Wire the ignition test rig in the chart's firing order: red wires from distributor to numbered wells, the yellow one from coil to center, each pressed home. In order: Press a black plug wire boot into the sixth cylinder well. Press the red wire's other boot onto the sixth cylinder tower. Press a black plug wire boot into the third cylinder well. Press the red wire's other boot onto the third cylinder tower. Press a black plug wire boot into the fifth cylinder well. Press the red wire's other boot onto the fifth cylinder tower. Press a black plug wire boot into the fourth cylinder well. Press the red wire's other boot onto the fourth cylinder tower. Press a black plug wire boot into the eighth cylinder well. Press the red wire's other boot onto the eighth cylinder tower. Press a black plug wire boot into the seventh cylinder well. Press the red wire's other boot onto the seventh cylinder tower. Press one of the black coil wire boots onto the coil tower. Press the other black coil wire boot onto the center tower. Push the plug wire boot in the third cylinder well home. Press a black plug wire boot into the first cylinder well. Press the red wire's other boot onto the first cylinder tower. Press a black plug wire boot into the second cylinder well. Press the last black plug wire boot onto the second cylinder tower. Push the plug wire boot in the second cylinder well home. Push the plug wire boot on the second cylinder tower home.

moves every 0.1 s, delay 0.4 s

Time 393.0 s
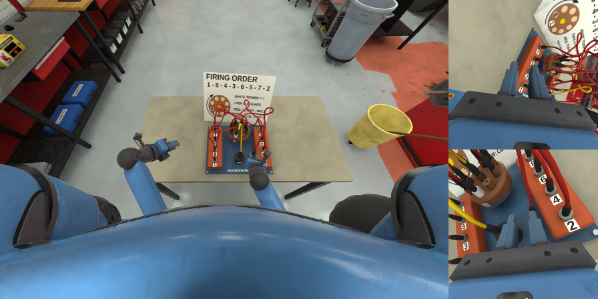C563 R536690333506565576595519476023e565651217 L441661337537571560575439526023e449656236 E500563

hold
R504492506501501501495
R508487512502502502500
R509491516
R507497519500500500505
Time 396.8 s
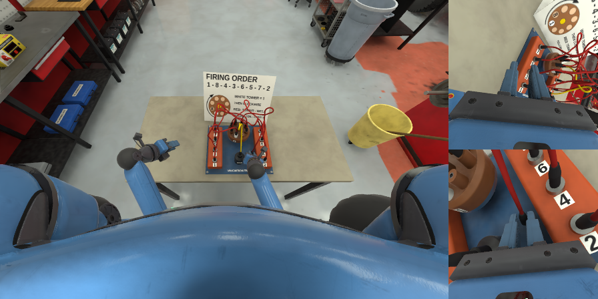C563 R538703343508570571594519471020e558654227 L441661337537571560575439526023e449656235 E500563

R501501505
R500501502
hold
R500500500
R500500500500500500480
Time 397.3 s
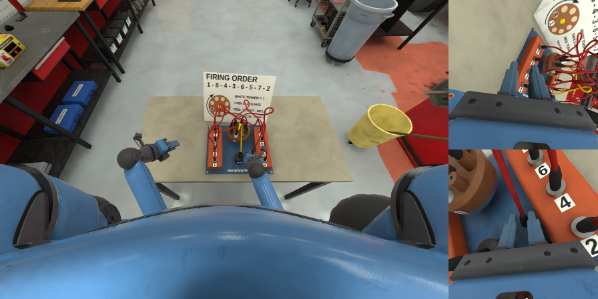C563 R538703345508570571594519471020e558654228 L441661337537571560575439526023e449656236 E500563

hold
hold
hold
hold
hold
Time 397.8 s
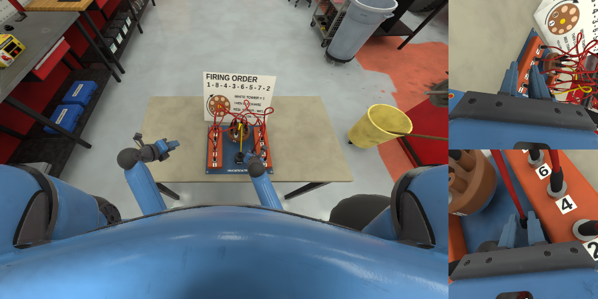C563 R538704345508570571594519471019e557655229 L441661337537571560575439526023e449656236 E500563

R501489500
R501477499
R502468498
R503463498
R503464500
R503470502
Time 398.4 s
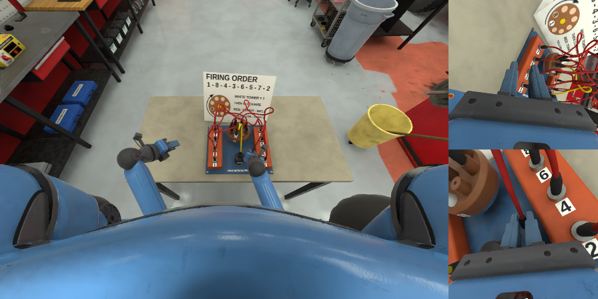C563 R538700345507570571594519471014e557655228 L441661337537571560575439526023e449656235 E500563

R502483502
hold
hold
hold
R499499500
